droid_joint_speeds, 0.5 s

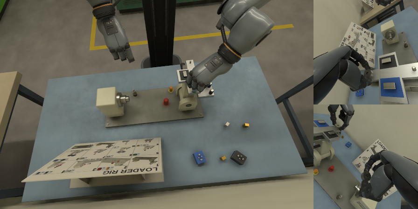R joints -35 138 34 116 -80 32 -142, 497 -170 321, 0 0 -100, 97 26 0, 10, tips 18 27 108, 25 62 109, 6 45 64, -14 43 56. L joints 65 56 -59 100 92 -54 -12, 617 66 277, 1 -5 -100, -43 90 -4, 8, tips 15 -29 123, 25 -62 124, 6 -44 64, -13 -42 57. Torso joints 689. Base. Camera 881 -75 752, -40 -1 -92, 10 99 -5

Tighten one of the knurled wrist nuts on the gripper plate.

[0.00, 0.00, 0.00, 0.00, 0.00, 0.00, 0.00, 1.00, -0.002, 0.001, -0.001, 0.000, 0.000, 0.000, 0.000, 0.000, 0.000, 0.000, 0.000, 0.000, 0.00, -0.04, 0.04, -0.08, 0.13, -0.08, -0.24, 1.00, 0.000, 0.000, 0.000, 0.000, 0.000, 0.000, 0.000, 0.000, 0.000, 0.000, 0.000, 0.000, 0.000, 0.000, 0.000, 0.000]
